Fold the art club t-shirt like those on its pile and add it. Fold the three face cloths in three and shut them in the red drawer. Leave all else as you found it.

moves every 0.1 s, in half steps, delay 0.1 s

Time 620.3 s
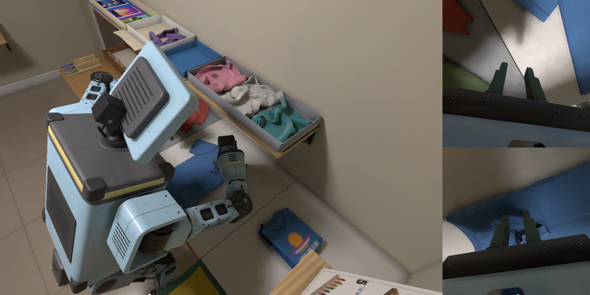C550 R509766433500600500417500445024e517713356 L440749480506600504501504400032e363681496

R497506505 L496502521501488498500
hold
L500500504501498498500
L500500500
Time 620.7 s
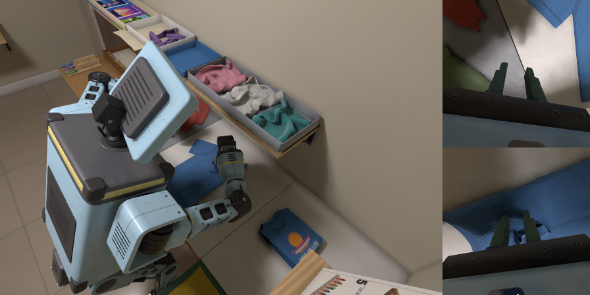C550 R509767434500600500417500445024e516713357 L440750483507600505508505400032e362681496

hold
hold
hold
R497498505
R492496512
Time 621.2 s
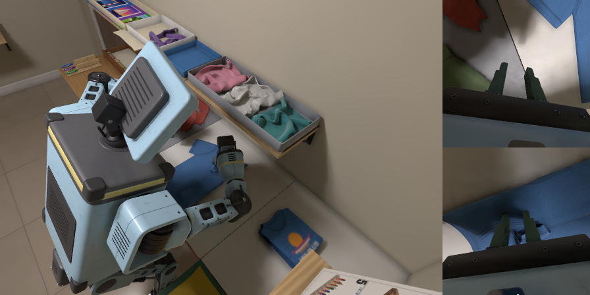C550 R509767434500600500417500445024e516713357 L440750483507600506508505400032e361681496

R486496522
R483498527
R483500529
R481500528
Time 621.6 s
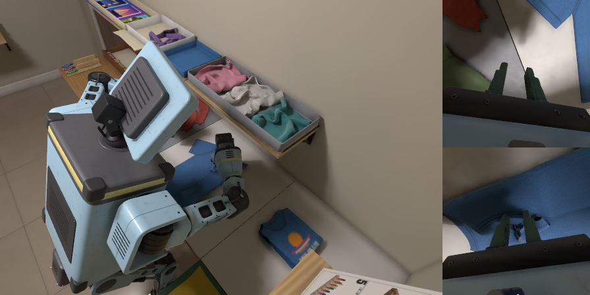C550 R506767438500600500417500445024e514712361 L440750483507600506508505400032e361681496

R481500528
R481500528
R480500526
R478500525
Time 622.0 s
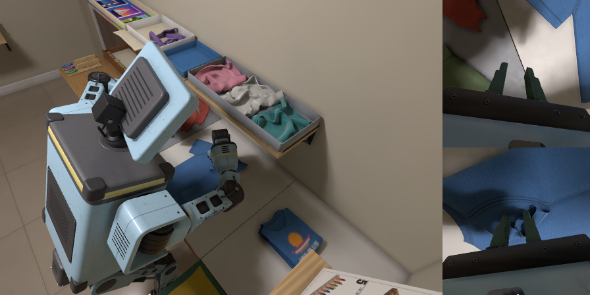C550 R502767444500600500417500445024e509711367 L440750483507600506508505400032e361681496

R480500526
R481500528
R481500528
R480500526
